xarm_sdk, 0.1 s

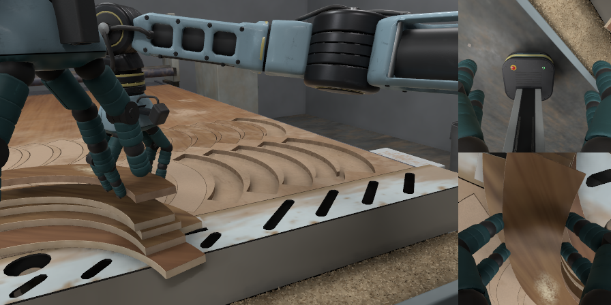R 623 -308 888, 3 -1 -100, 34 94 0, 54, tips 18 -34 130, 19 36 131, -19 35 131, -19 -33 131. L 475 -48 993, 0 0 -100, 0 -100 0, 112, tips 19 66 131, 19 -66 131, -19 -66 131, -19 66 131. Camera 280 110 1079, 38 -88 -29, -92 -38 -4
right.set_servo_cartesian([623.2, -307.8, 888.0, 179.8, 1.6, 160.4])
right.set_gripper_position(409)
right.move_thumb(18.4, -34.2, 130.2)
right.move_index(18.6, 35.7, 131.0)
right.move_middle(-18.6, 35.1, 131.1)
right.move_ring(-18.6, -33.5, 130.9)
left.set_servo_cartesian([475.2, -47.8, 992.7, -179.9, 0.1, 0.0])
left.set_gripper_position(850)
left.move_thumb(18.6, 66.1, 131.0)
left.move_index(18.6, -66.1, 131.0)
left.move_middle(-18.6, -66.1, 131.0)
left.move_ring(-18.6, 66.2, 131.0)

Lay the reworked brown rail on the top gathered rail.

right.set_servo_cartesian([625.6, -305.7, 887.7, 179.5, 2.3, 160.5])
right.set_gripper_position(295)
right.move_thumb(18.0, -4.1, 121.1)
right.move_index(19.6, -12.1, 110.1)
right.move_middle(-17.6, -12.0, 110.1)
right.move_ring(-17.6, 11.3, 110.9)
left.set_servo_cartesian([475.0, -47.9, 992.8, -179.9, 0.1, 0.0])
